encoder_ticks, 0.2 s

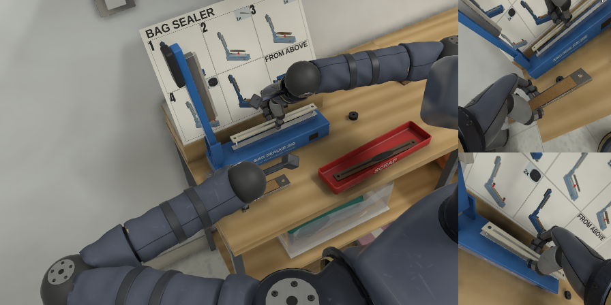R joints 86 22 -86 97 51 -83 76, 584 -16 95, 0 0 -100, 100 1 0, 18, tips 16 30 124, 24 63 125, 7 63 125, -10 42 58, -21 41 53. L joints 80 55 -87 141 46 -89 86, 423 165 73, 0 0 -100, -100 -2 0, 27, tips 15 -24 124, 24 -66 125, 6 -67 125, -10 -43 58, -21 -42 52. Torso joints 576. Base. Camera -74 310 810, 64 -19 -74, -41 -90 -12
3026,2293,1069,3157,2625,1100,2916,18,16,30,124,24,63,125,7,63,125,-10,42,58,-21,41,53,2963,2677,1062,3648,2573,1039,3026,27,15,-24,124,24,-66,125,6,-67,125,-10,-43,58,-21,-42,52,576,0,0,2048

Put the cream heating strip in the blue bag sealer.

3022,2293,1067,3157,2621,1102,2917,3,16,36,123,23,60,124,6,59,124,-10,42,58,-21,41,53,2963,2677,1062,3648,2573,1039,3026,12,16,-31,123,23,-62,124,6,-63,124,-10,-43,58,-21,-41,52,576,0,0,2048
